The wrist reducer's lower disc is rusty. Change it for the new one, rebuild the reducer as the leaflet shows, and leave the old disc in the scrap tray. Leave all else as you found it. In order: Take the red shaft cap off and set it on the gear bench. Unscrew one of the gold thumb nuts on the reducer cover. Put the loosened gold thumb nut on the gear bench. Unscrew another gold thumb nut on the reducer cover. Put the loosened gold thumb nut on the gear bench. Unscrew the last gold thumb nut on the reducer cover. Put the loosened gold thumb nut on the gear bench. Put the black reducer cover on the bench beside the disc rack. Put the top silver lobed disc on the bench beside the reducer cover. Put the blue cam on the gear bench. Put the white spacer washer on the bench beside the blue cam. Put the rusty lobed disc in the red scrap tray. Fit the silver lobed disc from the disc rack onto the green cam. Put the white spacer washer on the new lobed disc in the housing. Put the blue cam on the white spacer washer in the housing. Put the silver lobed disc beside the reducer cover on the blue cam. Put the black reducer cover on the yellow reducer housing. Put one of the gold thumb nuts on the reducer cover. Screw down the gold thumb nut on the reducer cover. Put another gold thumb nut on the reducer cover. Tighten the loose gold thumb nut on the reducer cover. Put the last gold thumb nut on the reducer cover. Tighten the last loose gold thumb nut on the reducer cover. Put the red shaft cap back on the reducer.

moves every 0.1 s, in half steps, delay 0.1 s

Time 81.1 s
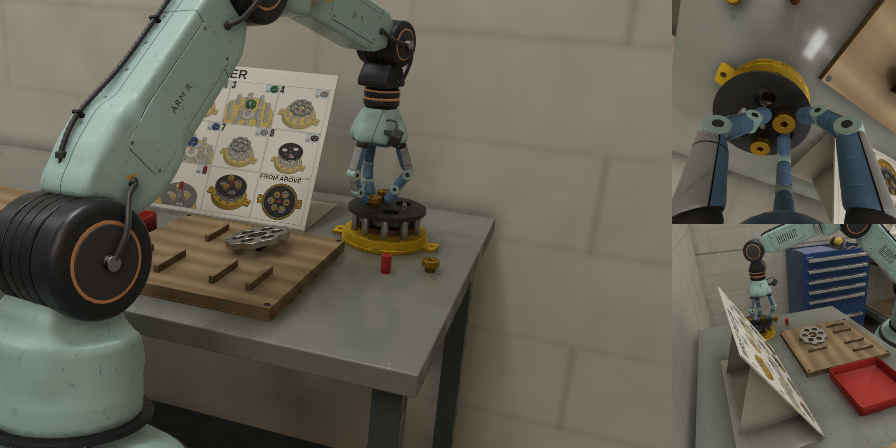C518 R526577540500600501419500559035t500475646i522513646m478512647e475496472

R500500500500618500500
R500500500500618500500
R500500500501616502500
R500500500501616502500
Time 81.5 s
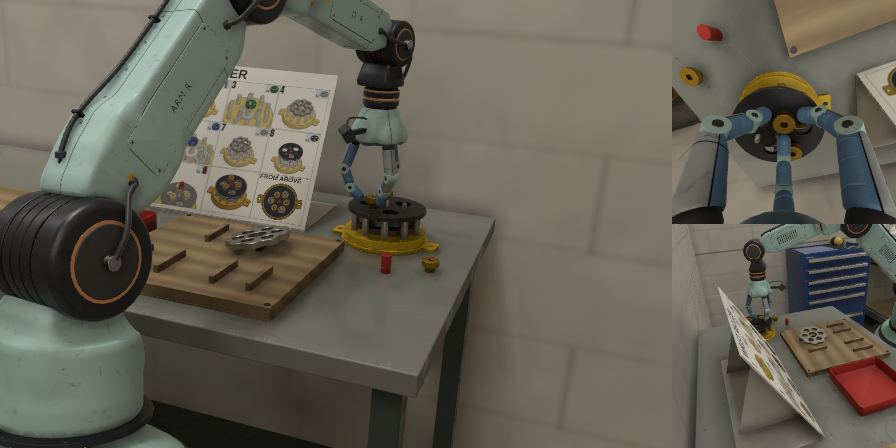C518 R526577540500600501494499600035t500475646i522513646m478512647e475496472

R500502500500618500500
R500502500500618500500
R500500500500616500500
R500500500500618500500
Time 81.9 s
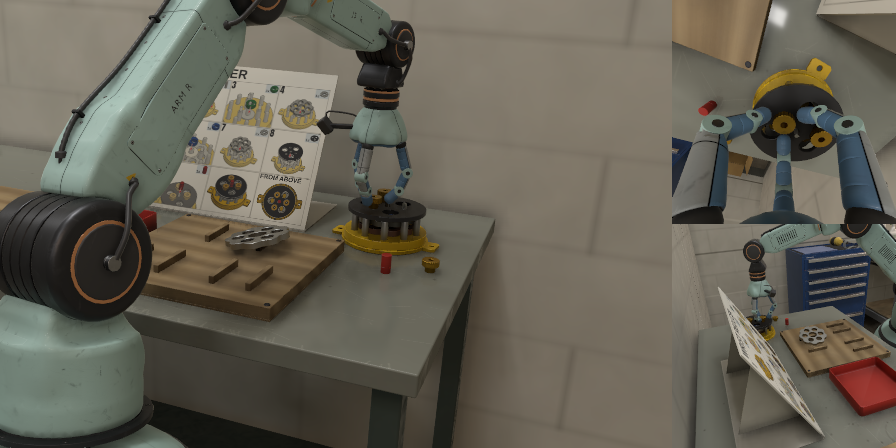C518 R526577540500600500565499576035t500475646i522513646m478512647e475496472

R500500500500618500500
R500500500501618502500
R500500500500618500500
R500500500500618500500
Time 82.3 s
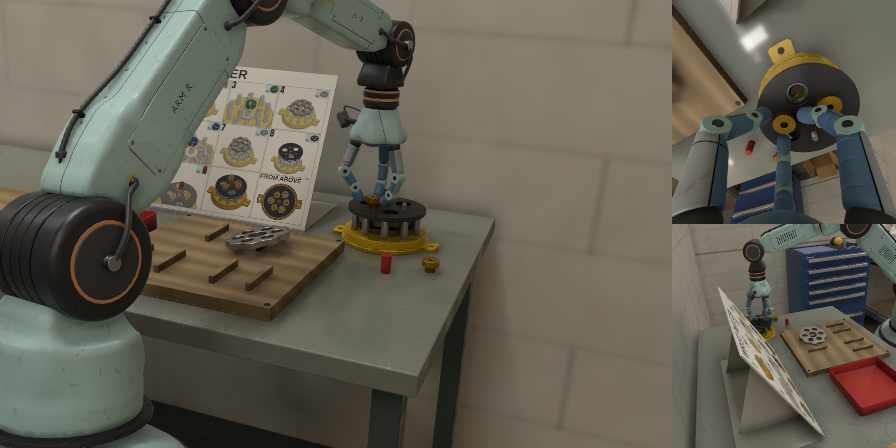C518 R526577540500600500600500497035t500475646i522513646m478512647e475496473

R500500500502618499500
R500500500502616499500
R500500500500616500500t500504500i497498500m504498500
R500500500500616500500
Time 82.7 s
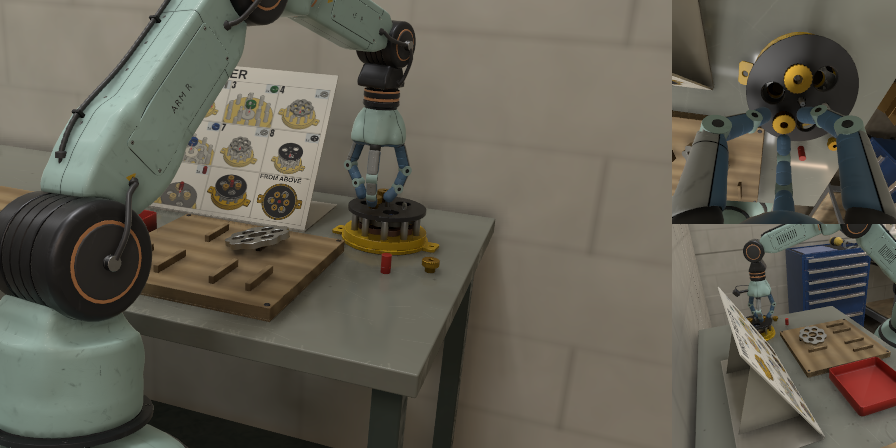C518 R526577540500600501552500414034t500476646i522513646m479512647e475496472

R500500500500618500500t500504500m504498500
R500500500500618500500t500504500i497498500m504498500
R500500500500600500500t500504500i497498500
R500500500500520500500t500499501i497498501m500499500
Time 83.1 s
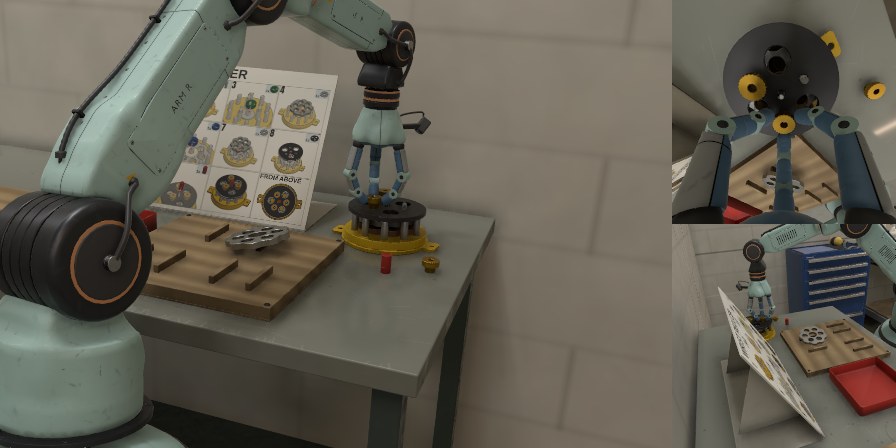C518 R526577540500600501478501402026t500479647i519511646m482511647e475496472

R500500500500430500500t500502499i498499499m503497498
R500500500500390500500t500507497i492495496m510494495
R500500500500382500500t500513494i487491492m517492492
R500500500500382500500t500513494i485490492m518492491
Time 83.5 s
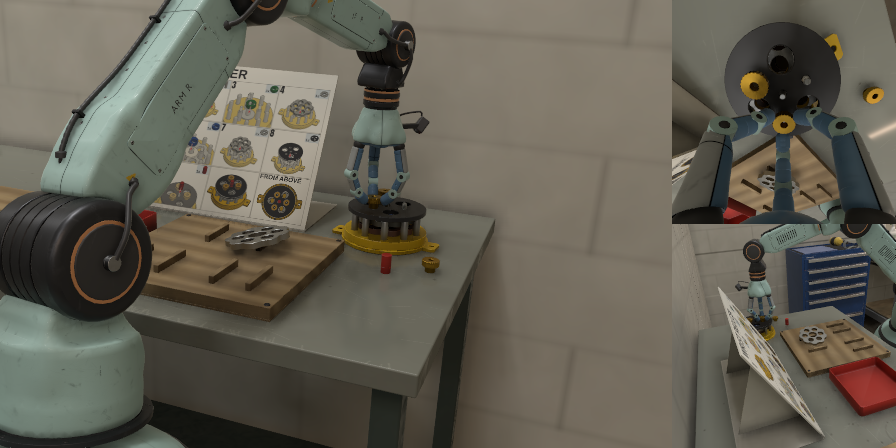C518 R526577540500600501526501403024t500480646i517511646m483509646e475496472

R500498500500380500500
R500498500500384500500
R500498500500384500500
R500498500500384500500m517493492
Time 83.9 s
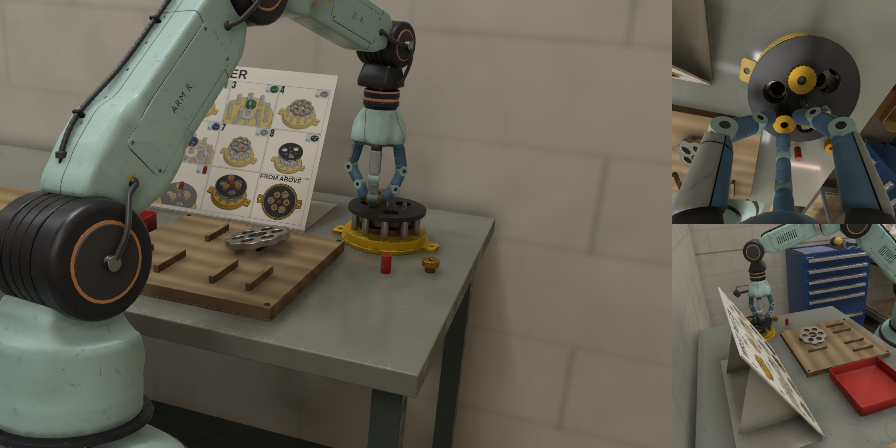C518 R526577540500600500591500459023t500481646i517510646m483509646e475496472

R500498500500384500500
R500498500500382500500
R501498502500380500500
R501498502500382500500
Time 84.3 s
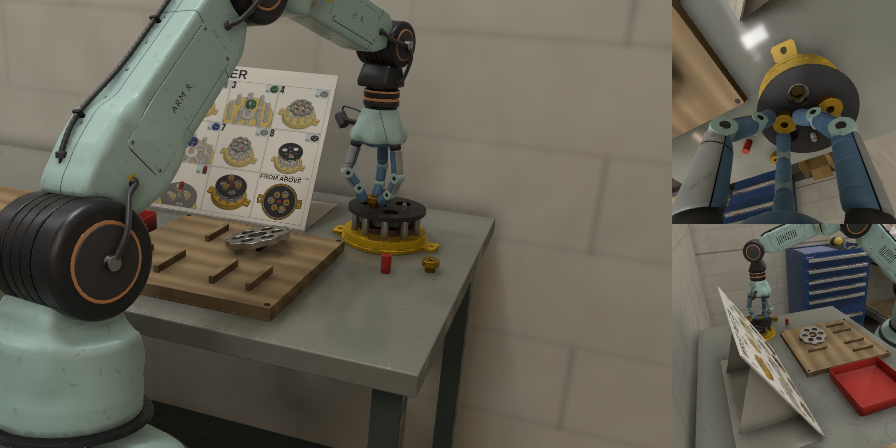C518 R526577540500600500584500555023t500481646i517510646m483509646e475496472

R500498500500384500500
R498498501500384500500
R498500501500384500500
R498498501500384500500
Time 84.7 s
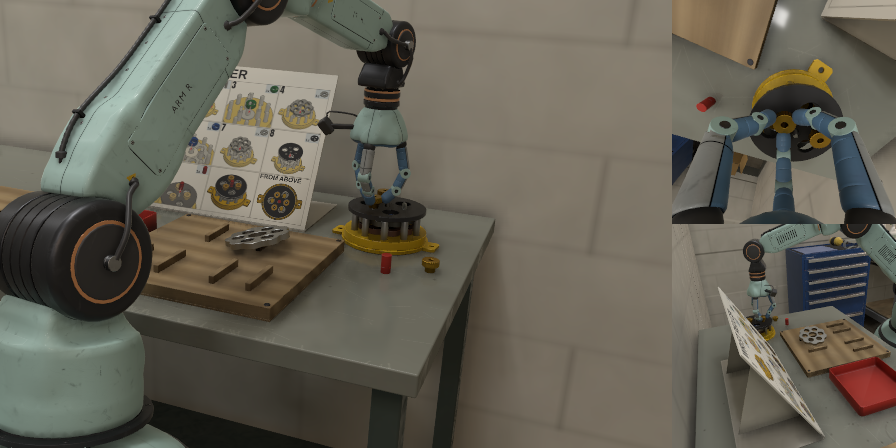C518 R526577540500600501522499598023t500481646i517510646m483509646e475496472

R498498501500382500500
R500500500500382500500
R500498500500384500500
R498498501500384500500
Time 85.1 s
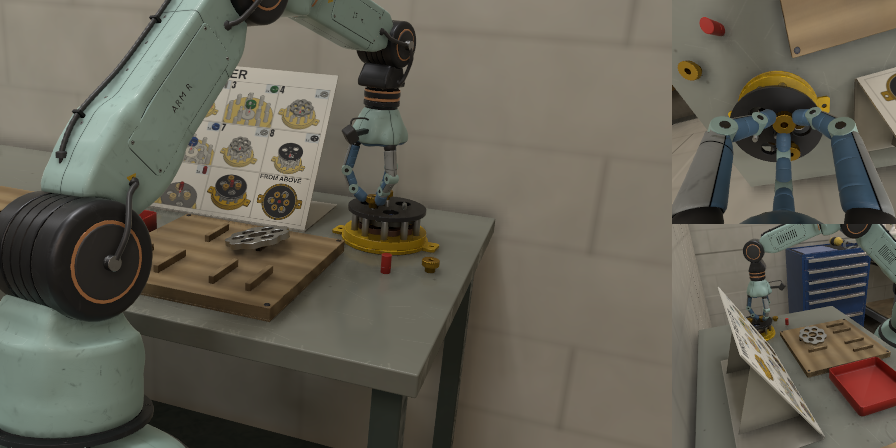C518 R526577541500600501439499579023t500481646i517510646m483509646e475496472

R498500499499382498500
R499500498499382498500
R499498498500382500500t500509496i489493494m513495494
R500498500500384500500t500503499i496497498m505498498
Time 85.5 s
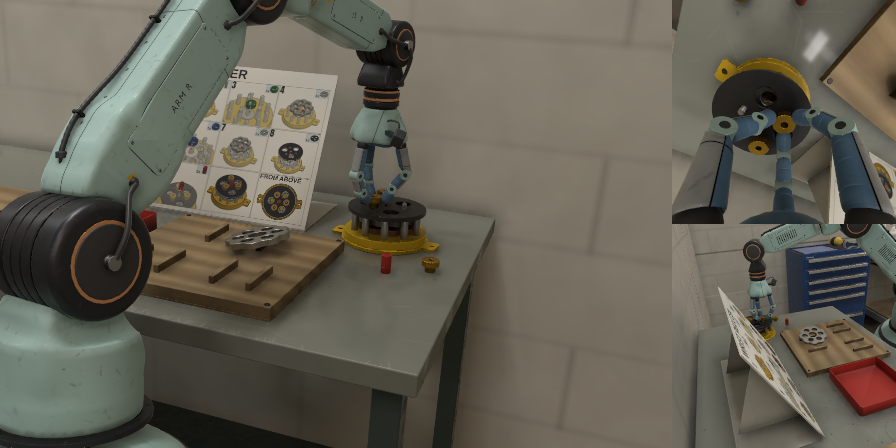C518 R526577541500600501400500502023t500481646i517510646m483509646e475496472

R500500500500392500500t500499500i501500500m499500500
R499500498499432498500t500497500i503501500m497502500
R499500498499476498500t500496500i504502500m497502500
R500500500500496500500
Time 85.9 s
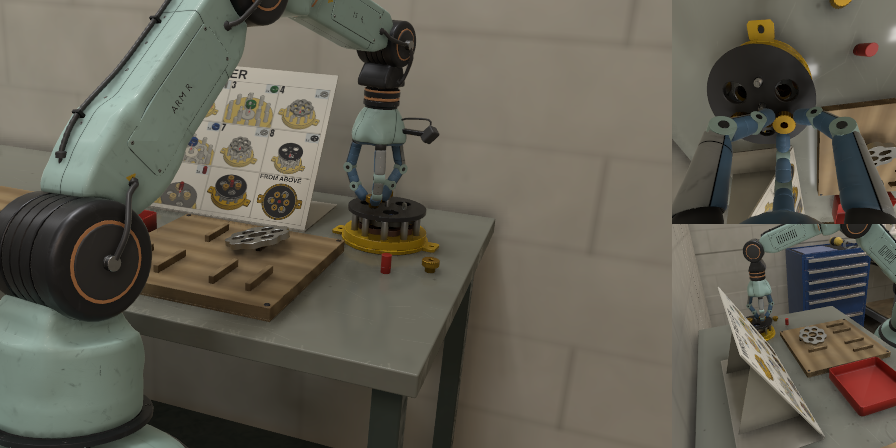C518 R526577540500600501418501443028t500478646i519511646m481510647e475496472

Ri502501500m497502500
R500500500500508500500t500499500
R500500500500550500500t500499500
R500500500500594500500t500499500i500501500
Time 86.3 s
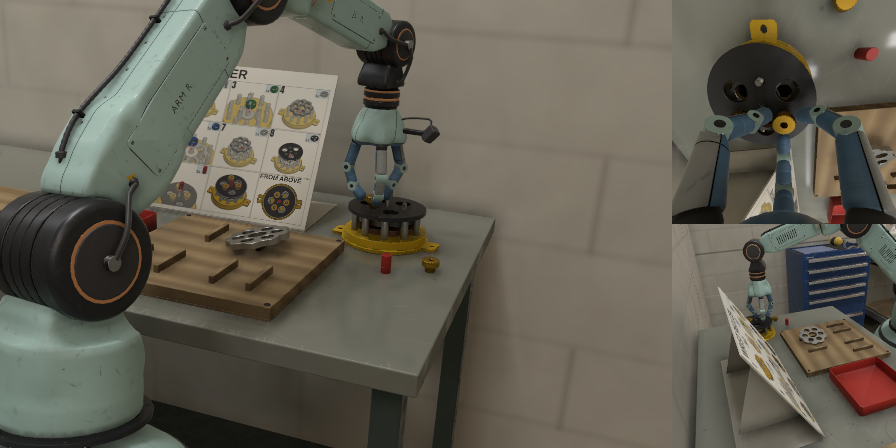C518 R526577540500600501415501448034t500476646i521512646m478512647e475496472

R500500500500614500500
R500500500500616500500
R500500500501618502500i501500500
R500500500501616502500
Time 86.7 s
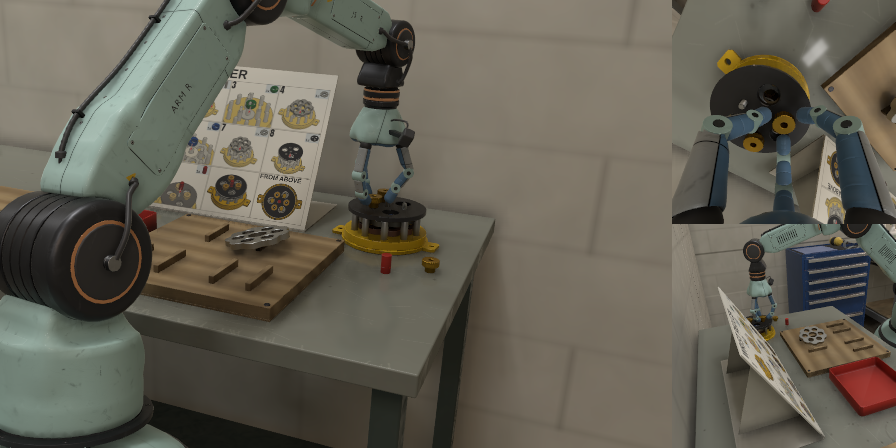C518 R526577540500600501404500530035t500475646i521513646m478512647e475496472

R500500500500616500500
R500502500500616500500
R500500500500618500500
R500500500500618500500
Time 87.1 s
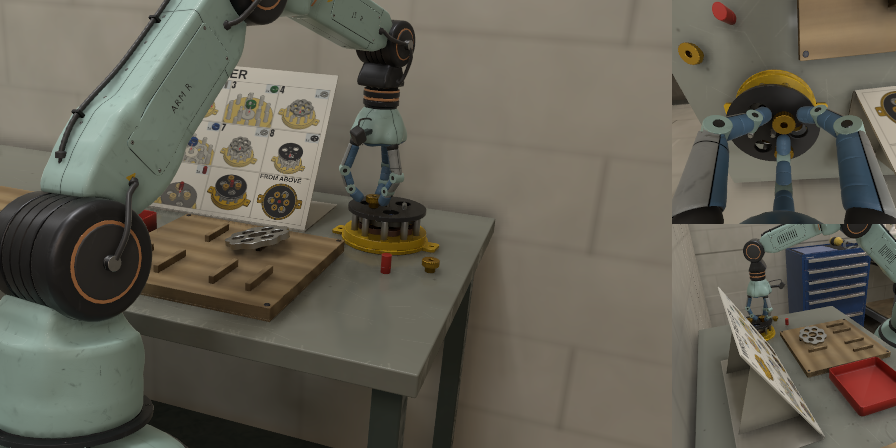C518 R526577540500600501462499592035t500475646i522513646m478512647e475496472

R500500500500618500500
R500500500501616502500
R500500500501618502500
R500500500500618500500
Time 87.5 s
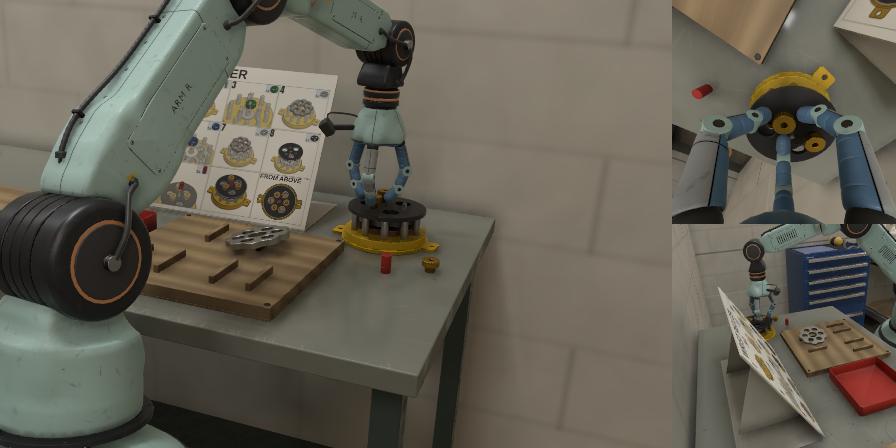C518 R526577540500600501548499588035t500475646i522513646m478512647e475496472

R500500500500616500500
R500500500500618500500
R500500500500620500500
R500500500500618500500
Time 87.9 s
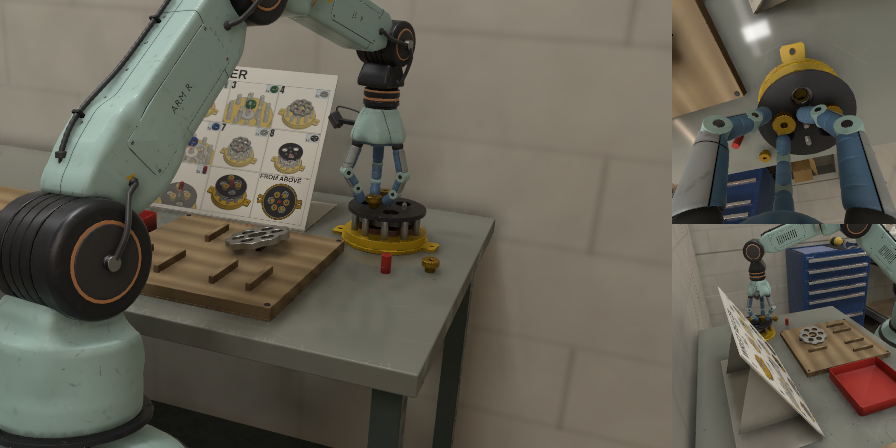C518 R526577540500600500598500519035t500475646i522513646m478512647e475496473

R500500500500618500500
R500500500500616500500
R500500500500616500500
R500500500500616500500t500505500i496498500m505498500
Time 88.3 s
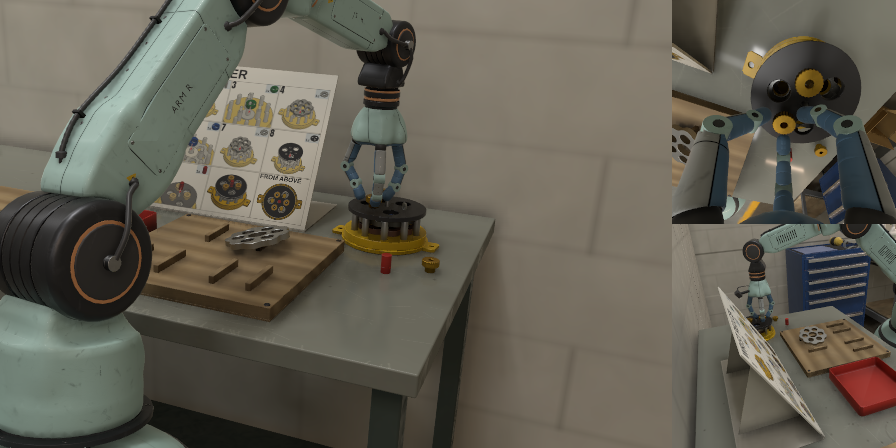C518 R526577540500600500576500435035t500475646i522513646m478512647e475496473

R500500500500616500500
R500500500500618500500t500505500i496498500m505498500
R500500500500618500500t500504500i496498500m504498500
R500500500500604500500t500501500i499500500m502499500
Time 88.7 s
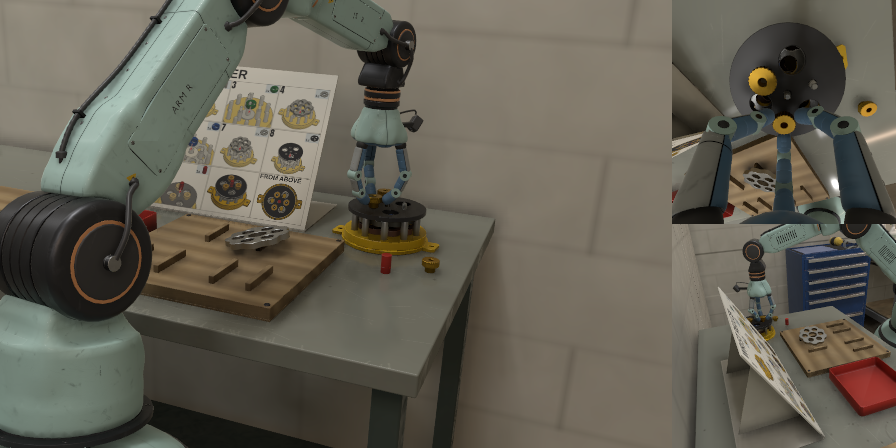C518 R526577540500600500500500400027t500479647i519511646m482511647e475496473

R500500500499520498500t500505497i493496497m507495496
R500500500499432498500t500510495i487493494m513491493
R500500500500392500500t500513493i485491491m516490490
R500500500500382500500t500511495i488491493m514493492
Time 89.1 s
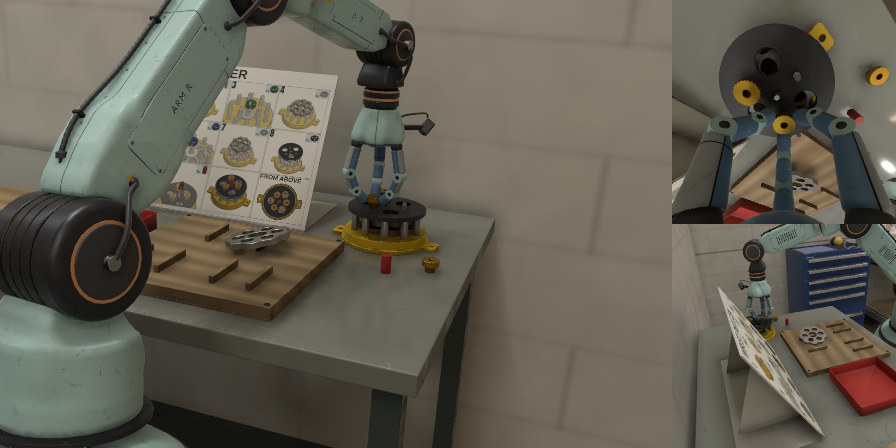C518 R526577540500600500504500400023t500481646i517511646m483509646e475496473

R500498500500382500500t500512494i487490492m516492491
R500498500500384500500t500512495
R500498500500380500500
R500498500500380500500
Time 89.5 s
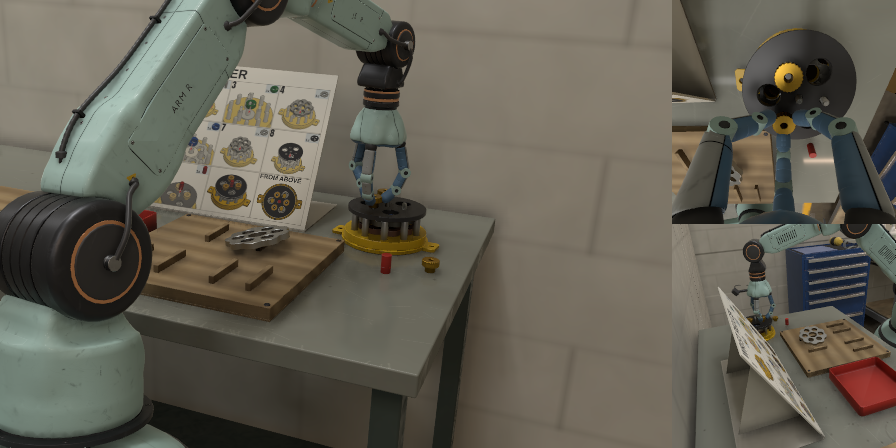C518 R526577540500600500580500440023t500481646i516510646m483509646e475496472

R500498500500382500500
R500498500500384500500
R500498500500382500500
R500498500500384500500
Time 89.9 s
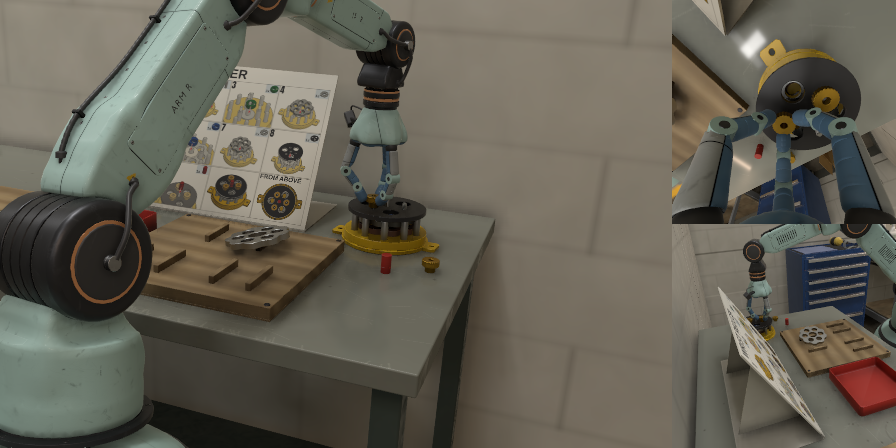C518 R526577540500600501597499525023t500481646i516510646m483509646e475496472

R500498500500384500500
R500498500500382500500
R500498500500382500500i488489493m516493492
R500498500500382500500
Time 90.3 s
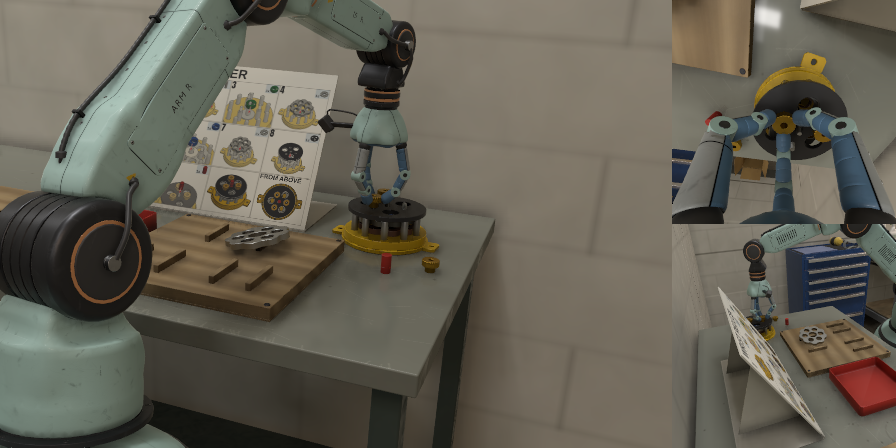C518 R526577540500600501543499590023t500481646i516510646m483509646e475496472

R498498501500382500500
R498500501499382498500
R498500501499384498500
R500498500500384500500
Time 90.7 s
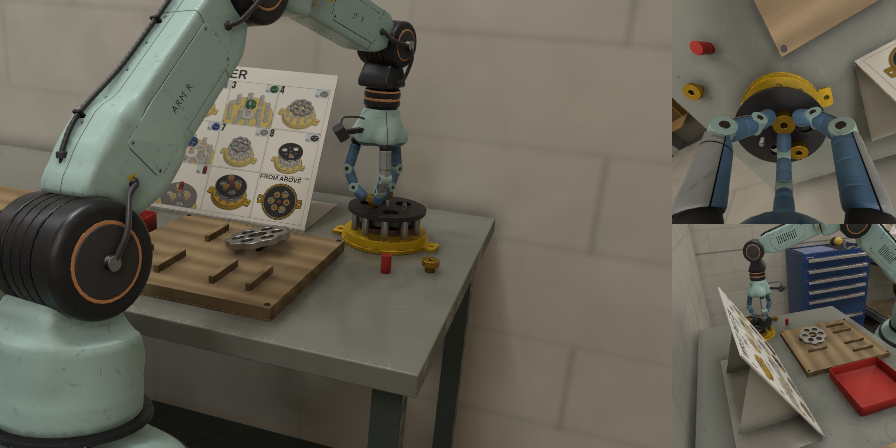C518 R526577541500600501448500586023t500481646i517510646m484509646e475496472

R500498500500380500500
R499498498500384500500
R499498498499384498500
R500500500499382498500t500509496i490492494m511494494
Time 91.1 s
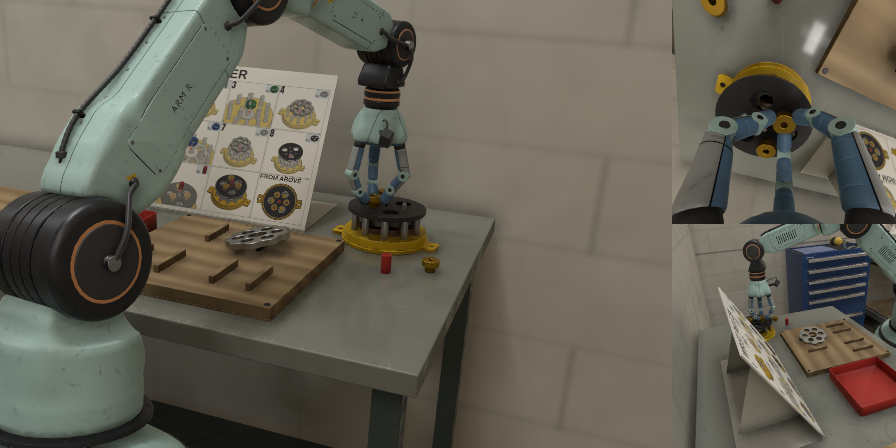C518 R526577541500600501403500525023t500481646i517510646m484509646e475496472

R500498500500382500500t500503499i496497499m504498499
R500498500500390500500t500499500i501500500m499501500
R500500500500432500500t500497500i503501500m497502500
R500500500500476500500t500496500i503501500
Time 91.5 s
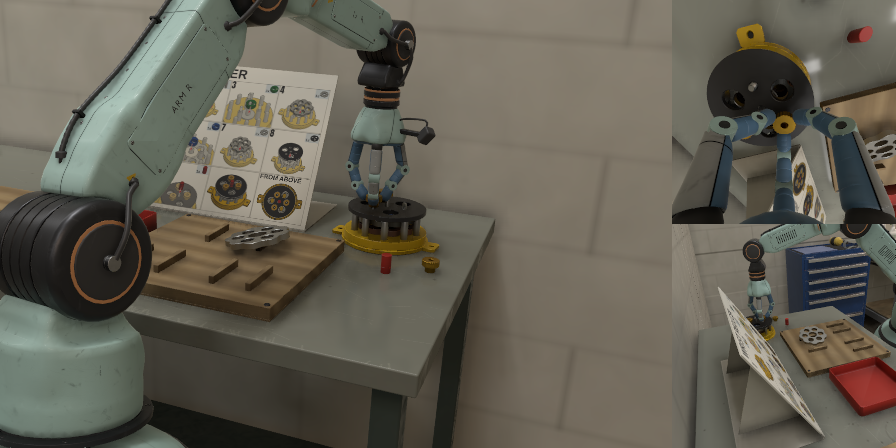C518 R526576541500600501416500446026t500479646i518511646m482510647e475496473

Rm498501500
Rm498501500
Rt500499500i501501500m498501500
R499500498500528500500t500499500i501501500m498501500
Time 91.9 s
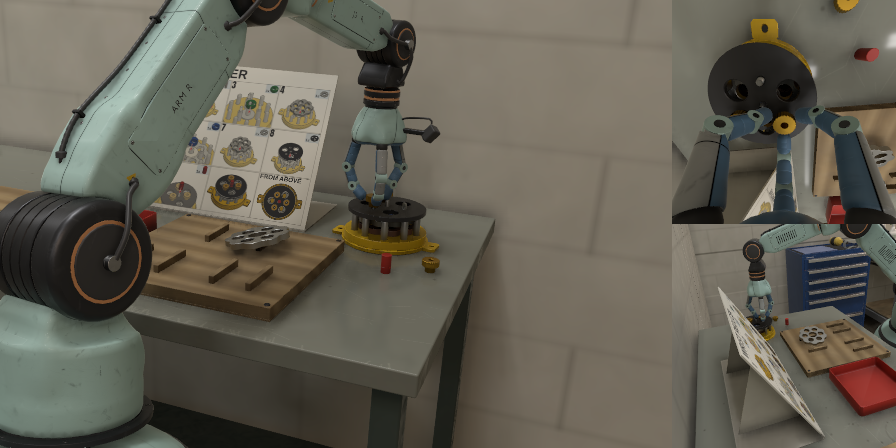C518 R526576541500600501418500442032t500476646i521512646m480512646e475496473

R499502498500574500500i501501500
R500502500500606500500t500499500
R501500502500616500500
R500500500500616500500i501500500
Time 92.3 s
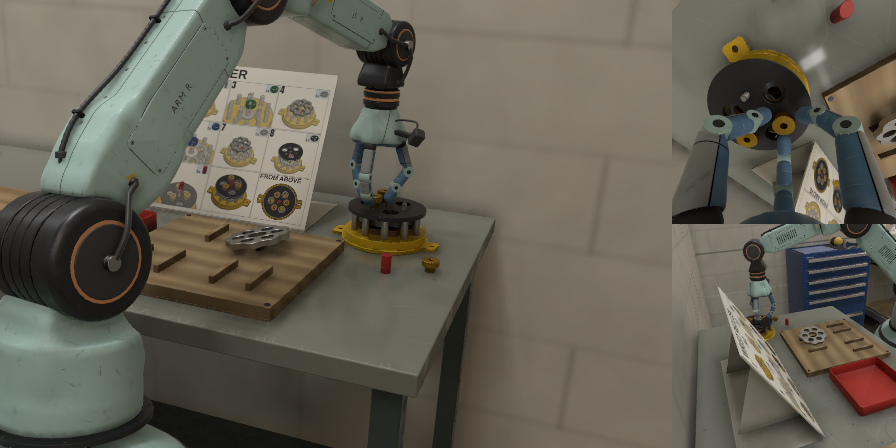C518 R526577541500600501400500508034t500475646i521512646m479512646e475496472

R500500500500618500500
R500500500500618500500
R500500500500616500500
R500500500500616500500
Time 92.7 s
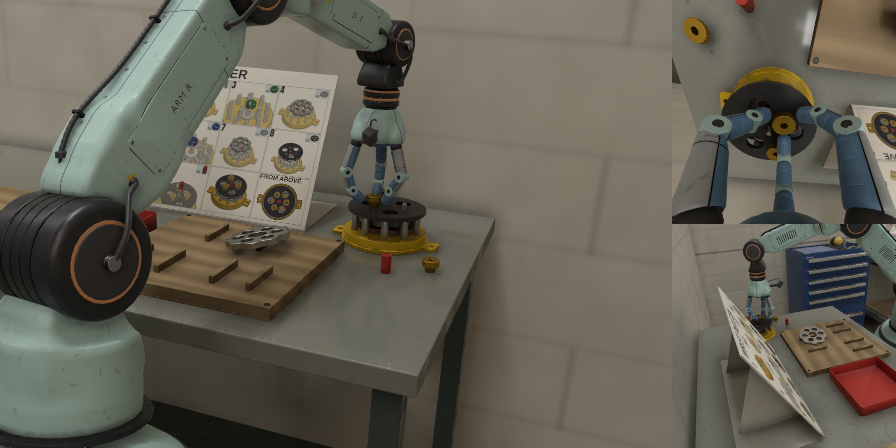C518 R526577540501600500452500588035t500475646i522512647m479512646e475496472

R500500500501618502500
R500500500501618502500
R500500500500616500500
R500500500500618500500
